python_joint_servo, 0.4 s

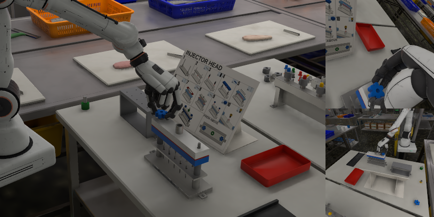R joints 28 -1 121 -49 41 54, 500 -303 1045, 1 0 -100, 42 -91 0, 32, tips 22 37 177, 35 89 179, 8 90 178, -15 61 80, -31 59 72. Torso joints 531. Base. Camera -518 -1332 1811, 62 63 -46, 72 -69 4
arm.servo_j([0.488, -0.018, 2.109, -0.853, 0.710, 0.941])
arm.gripper.move(0.032)
arm.move_thumb(0.022, 0.037, 0.177)
arm.move_index(0.035, 0.089, 0.179)
arm.move_middle(0.008, 0.090, 0.178)
arm.move_ring(-0.015, 0.061, 0.080)
arm.move_little(-0.031, 0.059, 0.072)
torso.move(0.531)
base.move(0.000, 0.000, 0.000)

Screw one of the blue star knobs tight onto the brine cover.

arm.servo_j([0.413, 0.052, 2.027, -1.015, 0.990, 1.212])
arm.gripper.move(0.017)
arm.move_thumb(0.023, 0.052, 0.173)
arm.move_index(0.032, 0.078, 0.176)
arm.move_middle(0.008, 0.083, 0.175)
arm.move_ring(-0.015, 0.060, 0.079)
arm.move_little(-0.030, 0.059, 0.073)
